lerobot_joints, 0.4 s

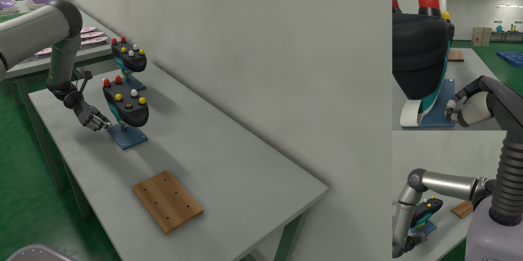R joints 99 3 32 91 101 90 58, 420 -170 35, 43 -58 -69, -81 -59 0, 6, tips 13 25 105, 13 51 106, 5 37 57, -8 35 50. Torso joints 777. Base. Camera -194 -743 619, 73 31 -61, 40 -92 2
{"j1.pos": 98.7, "j2.pos": 2.8, "j3.pos": 32.2, "j4.pos": 91.4, "j5.pos": 100.6, "j6.pos": 89.8, "j7.pos": 58.0, "grip.pos": 7, "thumb_x.pos": 13.0, "thumb_y.pos": 25.5, "thumb_z.pos": 104.7, "index_x.pos": 13.3, "index_y.pos": 50.9, "index_z.pos": 105.7, "middle_x.pos": 5.3, "middle_y.pos": 37.2, "middle_z.pos": 56.9, "ring_x.pos": -8.4, "ring_y.pos": 34.9, "ring_z.pos": 50.2, "t1.pos": 777.0, "forward.pos": 0.0, "left.pos": 0.0, "turn_left.pos": 0.0}

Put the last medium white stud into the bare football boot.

{"j1.pos": 100.7, "j2.pos": 6.9, "j3.pos": 35.3, "j4.pos": 95.5, "j5.pos": 102.1, "j6.pos": 88.4, "j7.pos": 45.0, "grip.pos": 0, "thumb_x.pos": 13.6, "thumb_y.pos": 30.9, "thumb_z.pos": 103.5, "index_x.pos": 13.5, "index_y.pos": 44.9, "index_z.pos": 103.5, "middle_x.pos": 5.2, "middle_y.pos": 37.0, "middle_z.pos": 57.4, "ring_x.pos": -8.3, "ring_y.pos": 35.0, "ring_z.pos": 50.1, "t1.pos": 777.0, "forward.pos": -0.1, "left.pos": -0.1, "turn_left.pos": 0.0}
